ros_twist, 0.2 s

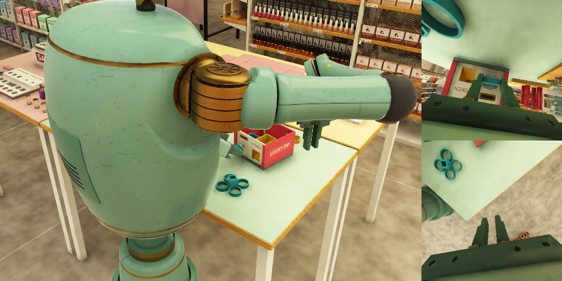R 442 -128 223, 0 0 -100, 98 -20 0, 16. L 431 179 51, 82 4 -57, -5 100 0, 37. Base. Camera -359 -756 831, 51 69 -52, 80 -59 0

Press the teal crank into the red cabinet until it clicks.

right_twist: {linear: {x: 0.000, y: 0.000, z: 0.000}, angular: {x: 0.00, y: 0.00, z: 0.00}}
right_gripper: {position: 0.016}
left_twist: {linear: {x: 0.019, y: 0.000, z: -0.004}, angular: {x: 0.00, y: 0.00, z: 0.00}}
left_gripper: {position: 0.000}
cmd_vel: {linear: {x: 0.000, y: 0.000}, angular: {z: 0.00}}
